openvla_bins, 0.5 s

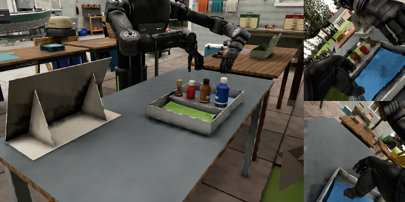R 227 -176 1265, -3 94 35, 69 -23 68, 53, tips 12 7 105, 18 72 106, 3 72 105, -11 73 102, -23 74 92. L 376 -155 1178, -5 95 30, 67 -19 72, 48, tips 12 -9 104, 18 -70 105, 3 -70 106, -11 -71 102, -23 -72 92. Base. Camera 1260, 0 -93 -37

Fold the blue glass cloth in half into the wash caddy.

117 101 140 130 137 131 222 128 120 128 128 136 128 128 136 128 128 136 128 127 135 125 132 87 166 133 136 126 208 128 137 128 128 119 128 128 119 128 128 119 128 129 122 127 128 128 128
